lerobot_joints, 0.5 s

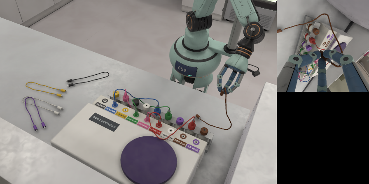R joints -46 15 99 -55 47 84, 498 304 269, 67 -10 -74, 74 -6 67, 9, tips 0 -14 147, 12 2 148, -11 3 148. Torso joints 298. Base. Camera 1360 392 1027, -62 -35 -70, -50 86 1
{"j1.pos": -45.5, "j2.pos": 14.7, "j3.pos": 99.5, "j4.pos": -55.0, "j5.pos": 47.3, "j6.pos": 84.0, "grip.pos": 6, "thumb_x.pos": 0.0, "thumb_y.pos": -13.9, "thumb_z.pos": 146.8, "index_x.pos": 11.7, "index_y.pos": 2.3, "index_z.pos": 147.6, "middle_x.pos": -10.8, "middle_y.pos": 3.5, "middle_z.pos": 148.0, "t1.pos": 298.2, "forward.pos": 0.0, "left.pos": 0.0, "turn_left.pos": 0.0}

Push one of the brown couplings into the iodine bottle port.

{"j1.pos": -40.4, "j2.pos": 28.5, "j3.pos": 88.7, "j4.pos": -59.9, "j5.pos": 47.5, "j6.pos": 94.1, "grip.pos": 0, "thumb_x.pos": 0.0, "thumb_y.pos": -13.8, "thumb_z.pos": 146.8, "index_x.pos": -0.4, "index_y.pos": 0.6, "index_z.pos": 142.3, "middle_x.pos": 0.9, "middle_y.pos": 1.6, "middle_z.pos": 142.9, "t1.pos": 298.2, "forward.pos": -0.2, "left.pos": 0.2, "turn_left.pos": 0.0}
